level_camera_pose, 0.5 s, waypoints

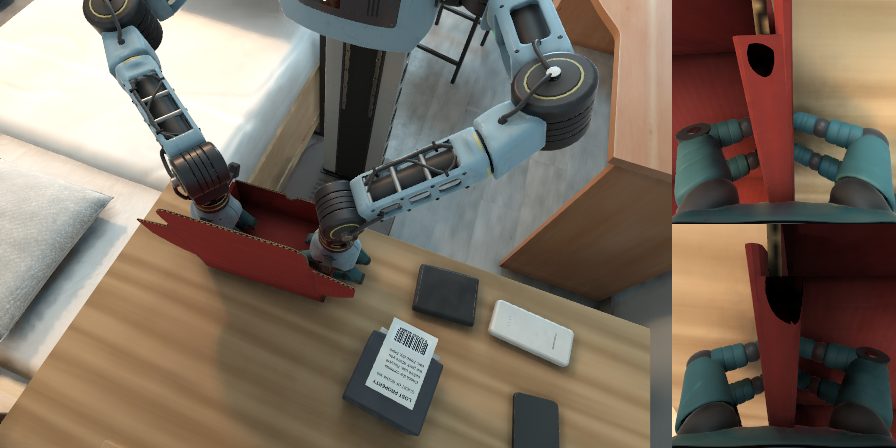R -193 705 339, -5 100 2, 95 5 -30, 3, tips 19 -8 107, 19 11 107, -19 11 107, -19 -8 107. L 22 704 269, -1 100 0, 93 1 -36, 10, tips 19 13 109, 19 -13 109, -19 -13 109, -19 13 109. Base. Camera 699, 4 89 46, 100 -4 0
R452676335495600502595505470003t500500500i500500500m500500500r500500500 L506676317499600500593501464010t500500500i500500500m500500500r500500500 B500500500

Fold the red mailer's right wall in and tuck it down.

R452680335487599504595514471000t500507494i500485488m500485489r500513489 L506679317500600500593500464021i500489508m500498504r500498500
